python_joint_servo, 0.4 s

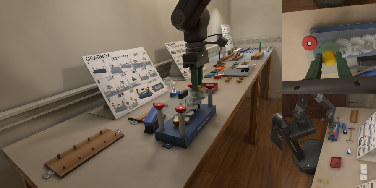R joints 38 32 106 0 42 -6, 324 -289 117, 0 1 -100, 54 84 1, 27. Torso joints 471. Base. Camera 437 336 287, 14 -95 -28, -99 -11 -12
arm.servo_j([0.666, 0.557, 1.856, 0.008, 0.734, -0.105])
arm.gripper.move(0.027)
torso.move(0.471)
base.move(0.000, 0.000, 0.000)

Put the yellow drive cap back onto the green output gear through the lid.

arm.servo_j([0.665, 0.555, 1.853, 0.007, 0.739, -0.104])
arm.gripper.move(0.039)
